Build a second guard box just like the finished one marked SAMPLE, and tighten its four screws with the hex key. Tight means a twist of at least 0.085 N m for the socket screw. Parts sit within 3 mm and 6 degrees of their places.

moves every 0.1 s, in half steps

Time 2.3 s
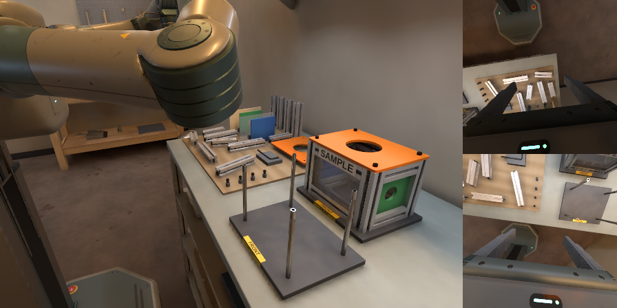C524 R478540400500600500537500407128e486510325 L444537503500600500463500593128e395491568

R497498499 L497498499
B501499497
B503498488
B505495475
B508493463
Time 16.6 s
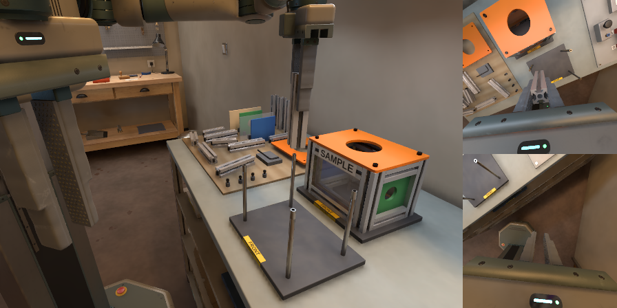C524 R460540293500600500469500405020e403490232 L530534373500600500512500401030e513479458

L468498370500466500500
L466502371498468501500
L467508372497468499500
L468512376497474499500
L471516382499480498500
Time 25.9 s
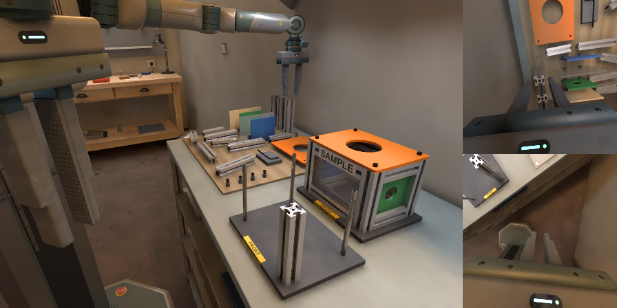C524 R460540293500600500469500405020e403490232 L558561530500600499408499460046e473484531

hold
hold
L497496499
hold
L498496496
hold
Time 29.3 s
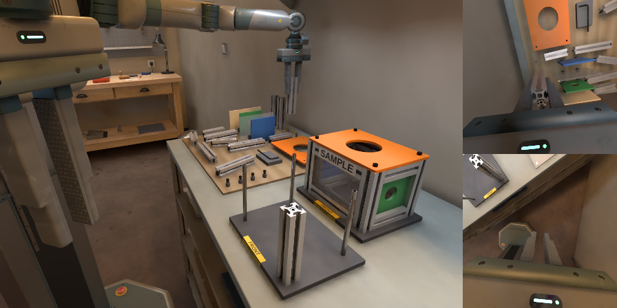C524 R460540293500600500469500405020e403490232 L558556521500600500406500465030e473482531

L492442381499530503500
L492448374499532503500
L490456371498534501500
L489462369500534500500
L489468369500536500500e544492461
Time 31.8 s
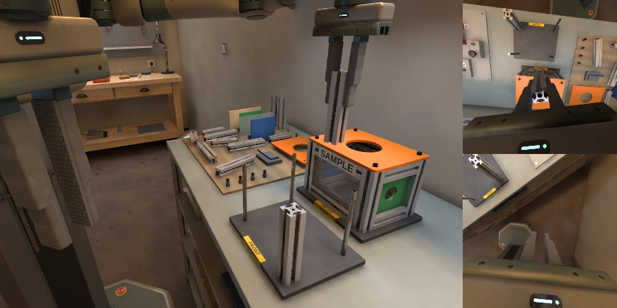C524 R460540293500600500469500405020e403490232 L552534380500600500440500580030e514476453

L491506373499532498500
L491512373499528498500
L491518379499520498500
L492524400499512498500
L495528430499506498500
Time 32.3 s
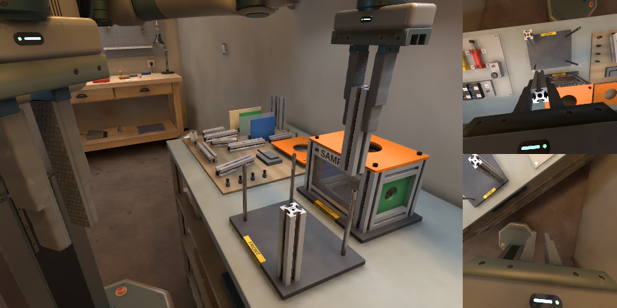C524 R460540292500600500469500405020e403490232 L550538349500600501459499591030e512476425

L497520464
hold
hold
hold
hold
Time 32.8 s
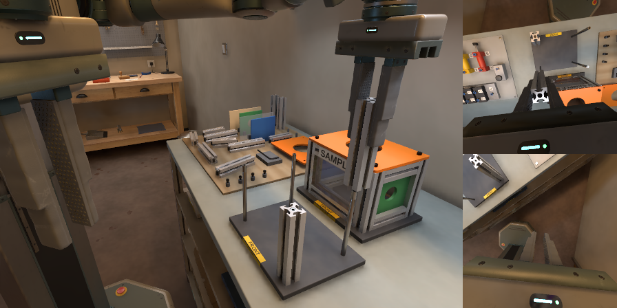C524 R460540293500600500469500405020e403490232 L550541344500600500460500592030e510478421

hold
hold
L498498505
hold
L497498508
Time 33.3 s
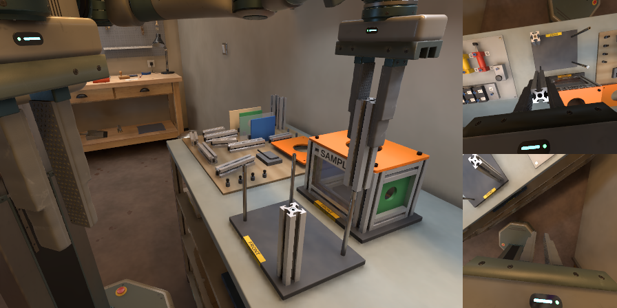C524 R460540292500600500469500405020e403490232 L550541344500600500460500592030e510478421

hold
L497498503
hold
hold
L497500503
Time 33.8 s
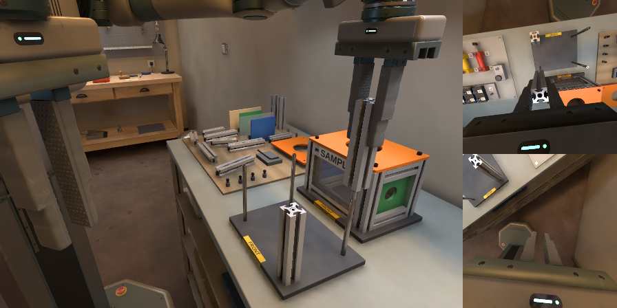C524 R460540292500600500469500405020e403490232 L550541345500600500460500592030e511478421

L498504505
L499508507
L499510507
L498510505
L499510503
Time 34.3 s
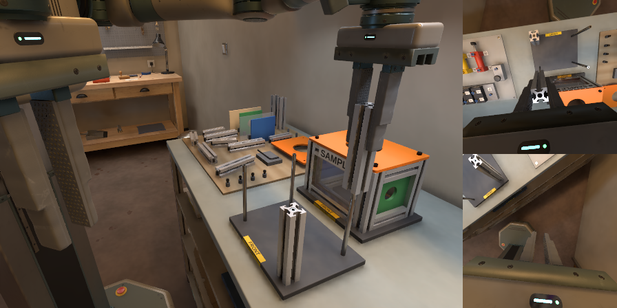C524 R460540292500600500469500405020e403490232 L550543345500600500460500592030e511479421

L498510501
L496510502
L497508503
hold
hold
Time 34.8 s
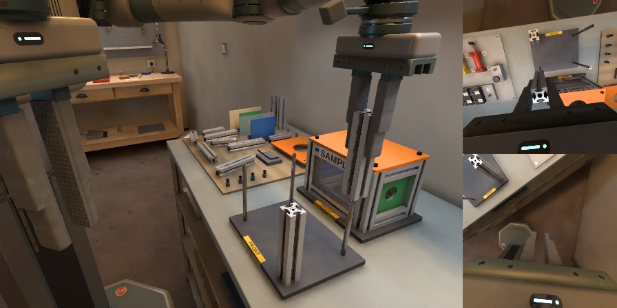C524 R460540292500600500469500405020e403490232 L550546345500600500460500592030e511481421

hold
L498522501
L498550501
L498580501
L498604501
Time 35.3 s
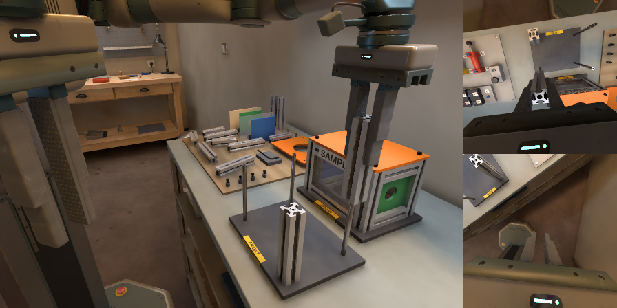C524 R459540293501600500469500405020e403490232 L550549345501600500460500592029e510483420

L498636501
L500614500
L495596502
L494582505
L495564504
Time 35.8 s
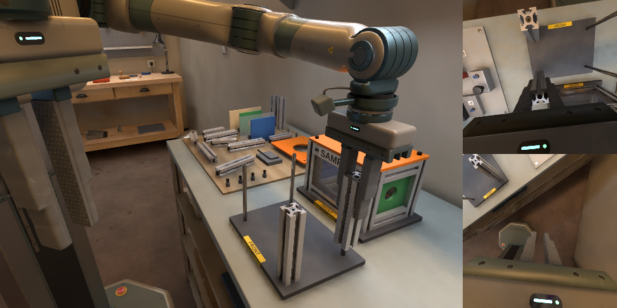C524 R460540293500600500469500405020e403490232 L550577345500600500460500592030e508497419

L497546503
L496524502
L496508502
hold
hold
hold
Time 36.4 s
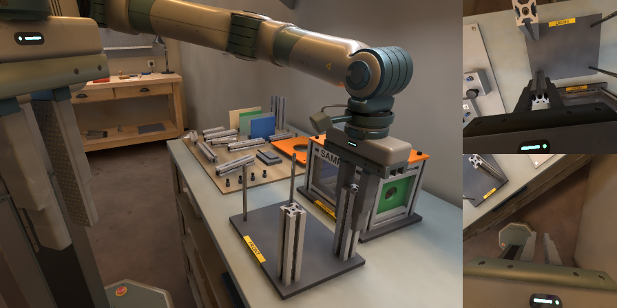C524 R460540293500600500469500405020e403490232 L550582345500600500460500592030e507500418

L496496502500500500516
L496490502
L499468503
L500442504
L500410504
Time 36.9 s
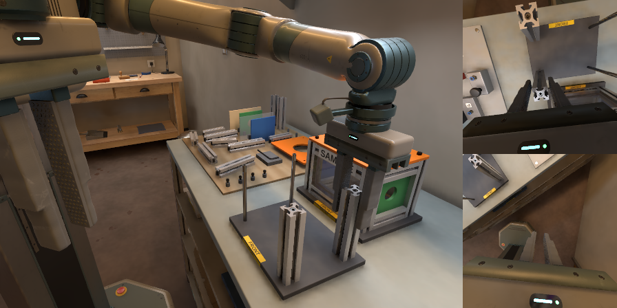C524 R460540292500600500469500405020e403490232 L550577345500600500460500592046e508498419

L500386504
L499372512
L496376526
L498404563500496500500
L498434597500490500500
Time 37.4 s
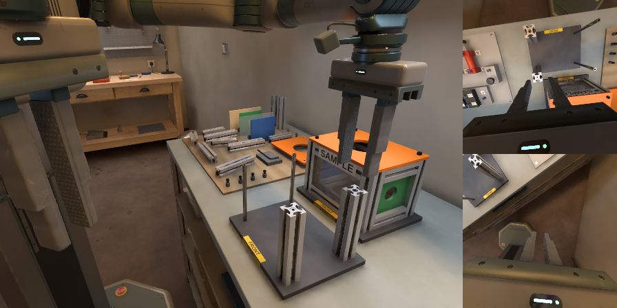C524 R460540292500600500469500405020e403490232 L550552349501600500460500592046e511484426

L500462627501480502500
L500474636499474503500
L499484639499470503500
L500488636501468502500
L499494639501466502500
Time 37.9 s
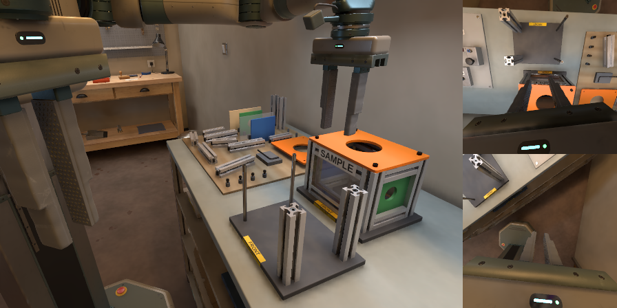C524 R460540293500600500469500405020e403490232 L551547374501600499445501584046e513482455

L500496641501464502500
L499500643501464502500
L498498641501466502500
L498498637501466502500
L499498634501466502500
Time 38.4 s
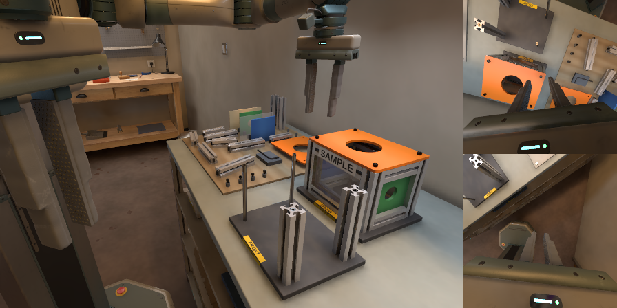C524 R460540293500600500469500405020e403490232 L551546408500600500423500564046e508482482

L499502634501466502500
L499504634500466500500
L499506634500466500500
L499508634500466500500
L500508636501466502500
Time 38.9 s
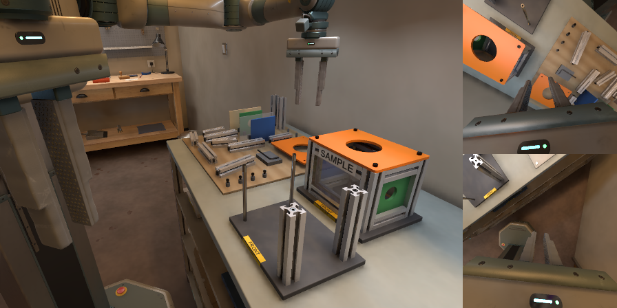C524 R460540293500600500469500405020e403490232 L551547438500600499409500542046e497483504

L498508637501466502500
L498508637502466499500e446494570
L498510637502466499500e445492567
L500510636502466499500
L500510636500466500500
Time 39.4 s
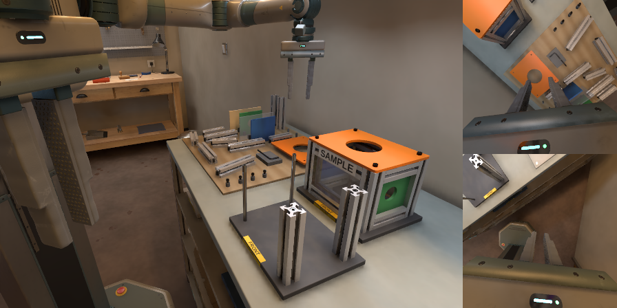C524 R460540293500600500469500405020e403490232 L551550468500600500401500517046e484482521

L499510634500466500500
L498510637500464500500
L497512635502464499500
L497514635502466499500
L498512632502466499500
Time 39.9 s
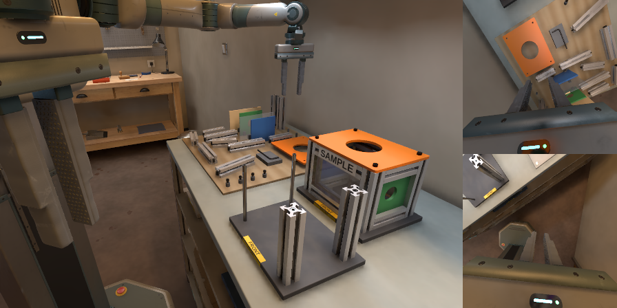C524 R460540293500600500469500405020e403490232 L552553499500600499401500490046e473482531

L498510632502466499500
L499510634502466499500
L499512634502468499500
L498516632502474499500
L498518626502480499500
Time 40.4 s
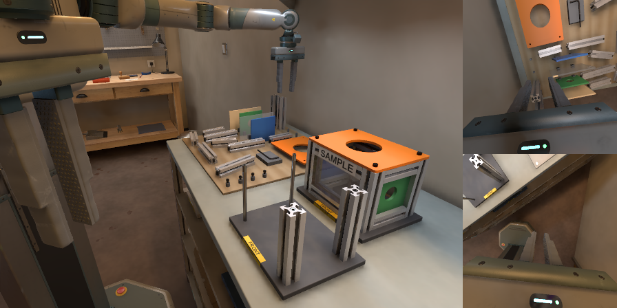C524 R460540293500600500469500405020e403490232 L552556529499600499406499465046e467482535

L499520606502488499500
L500522579502494499500e511504491
L500516544502498499500e516500491
hold
hold
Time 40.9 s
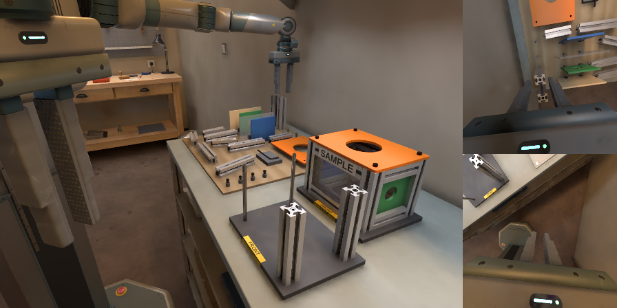C524 R460540293500600500469500405020e403490232 L552561545499600499408499460046e468483535

L497496499
hold
hold
hold
L498496496
L498496495
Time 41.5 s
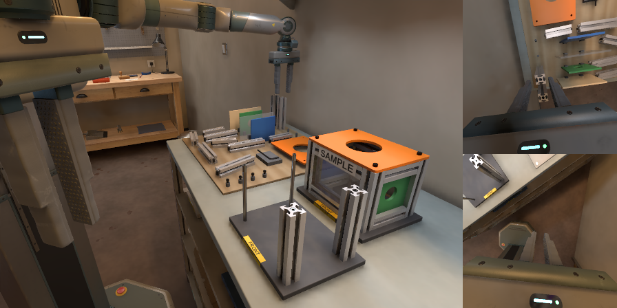C524 R460540293500600500469500405020e403490232 L552561545500600500408500460046e468483535

L498496495
hold
hold
L495518498
L495542498
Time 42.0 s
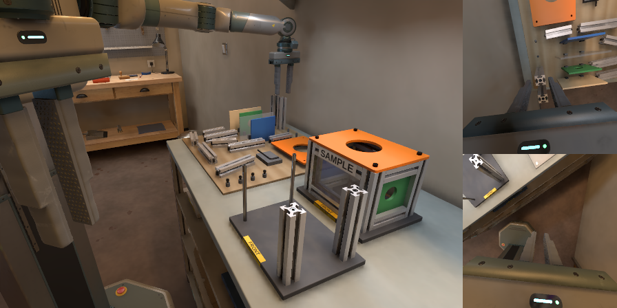C524 R460540293500600500469500405020e403490232 L552562544500600500408500460046e468483535

L495568498
L497582499
L497580499
L498570496
L498548496
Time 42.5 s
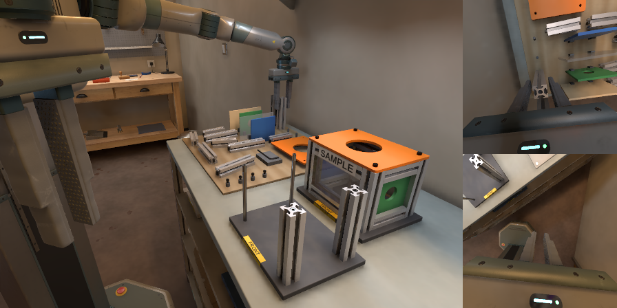C524 R460540293500600500469500405020e403490232 L552578544499600500408499460046e471488532

L497530497
hold
L495504498
hold
L497498499500500500472
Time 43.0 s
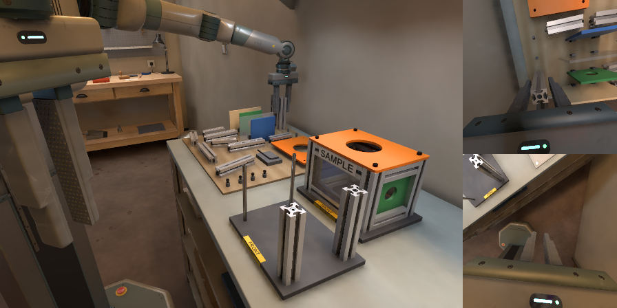C524 R460540293500600500469500405020e403490232 L552583544500600500408500460046e471490532

hold
hold
hold
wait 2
L497472499
L497444497
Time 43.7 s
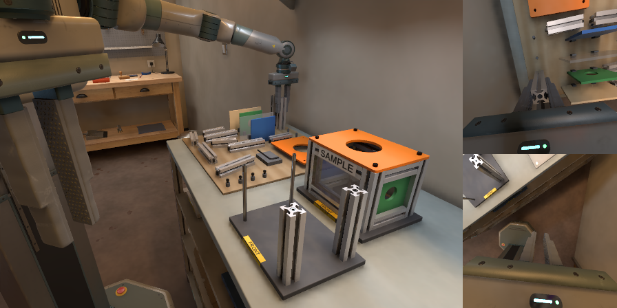C524 R460540293500600500469500405020e403490232 L552582544499600500408500460030e471490532

L494408492
L488386479
L480382456
L474392433
L470410410
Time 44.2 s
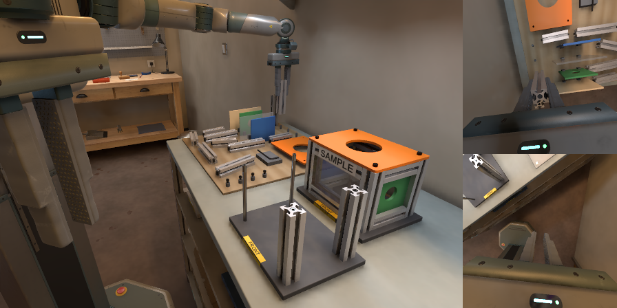C524 R460540293500600500469500405020e403490232 L550560538500600500408500460030e465482537

L467424398
L463438389
L463444383498500501500
L462454377
L462460372
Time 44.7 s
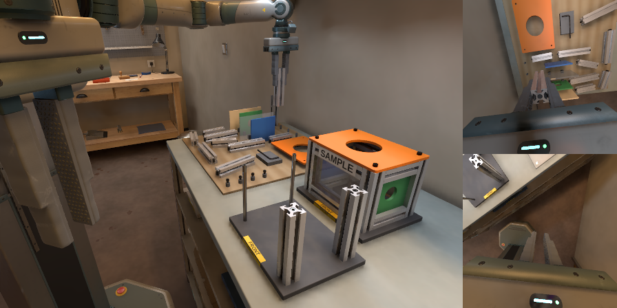C524 R460540293500600500469500405020e403490232 L543546514500600501408501460030e461479539

L461466370e521494488
L461468370e528494483
L462472368e536494477
L461476366
L461480366
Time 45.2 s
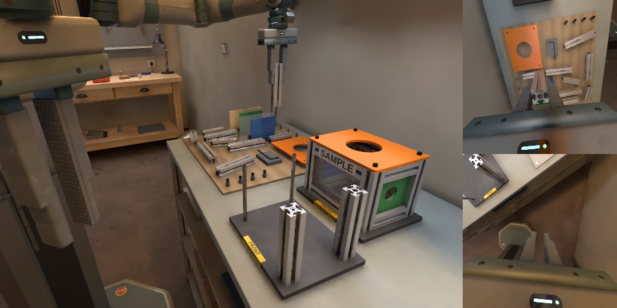C524 R460540293500600500469500405020e403490232 L535540486500600500408500460030e466478536

L460482369
L460486369
L459486369
L459488369e565498444
L458490372
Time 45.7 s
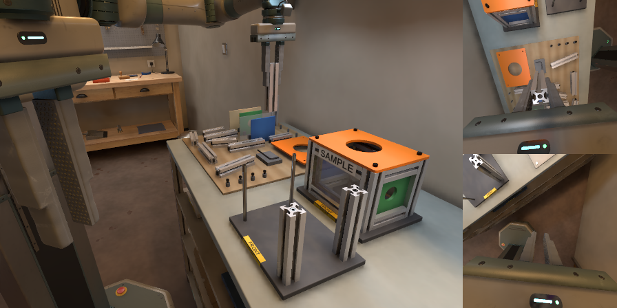C524 R460540293500600500469500405020e403490232 L527537457500600500408500460030e479479526

L460490373
L460490373
L459492371
L459494371
L460496373e568500397
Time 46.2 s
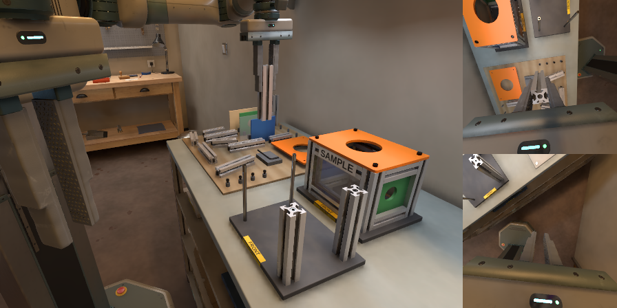C524 R460540293500600500469500405020e403490232 L519536428500600500408500460030e494479509

L461498375e563498392
L461502375e559500388
L458504374e554504386
R498498501500500500500 L459504376
R498496501 L459506376
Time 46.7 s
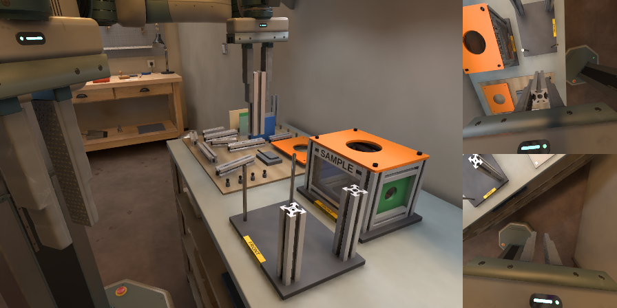C524 R460540293500600500469500405020e403490232 L511536403500600500408500460030e507479484

L460512378
L462514381
L467516398
L474518424
L486512458
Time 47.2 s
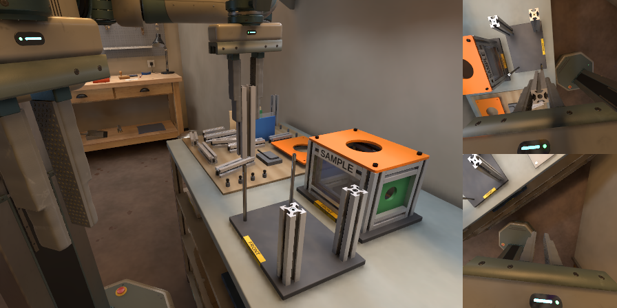C524 R460540292500600500469500405020e403490232 L503540375499600501408500460030e513482459

hold
L497498499
hold
hold
hold
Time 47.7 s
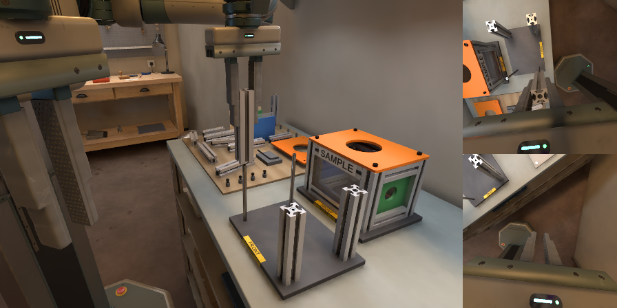C524 R460540293500600500469500405020e403490232 L503541373500600500408500460030e513482457

hold
L498498505
L499498507
hold
hold
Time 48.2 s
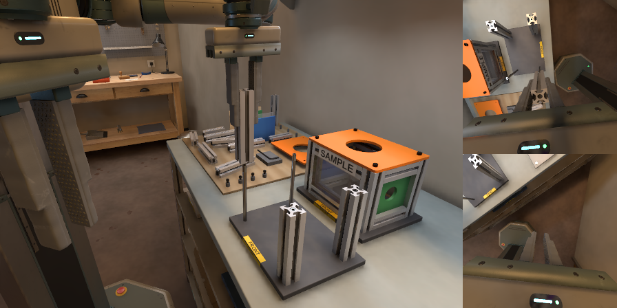C524 R460540293500600500469500405020e403490232 L503541373500600500408500460030e513482457

hold
hold
L498502501
L498508501
L498510501
L497512503
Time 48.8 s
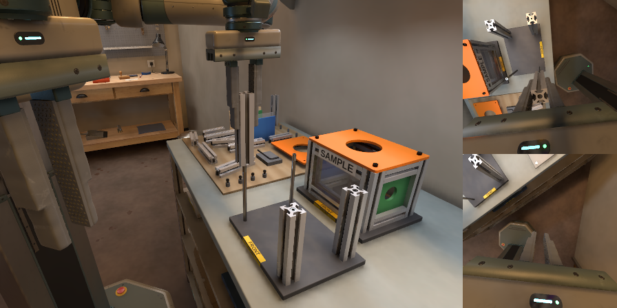C524 R460540293500600500469500405020e403490232 L503543373500600500408500460030e513483457

L497510503
L497512503
L499510503
L499510503
L499506503
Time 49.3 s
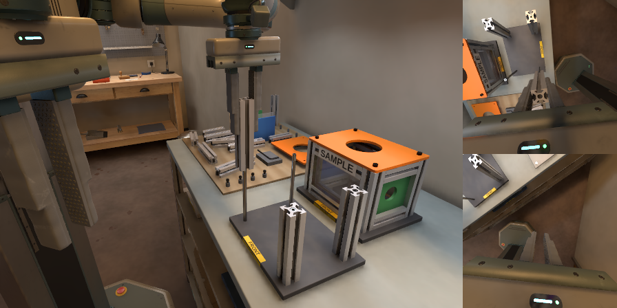C524 R460540293500600500469500405020e403490232 L503546373500600500408500460030e513485457

hold
hold
hold
L497522503
L497548503
L497576503e496540500
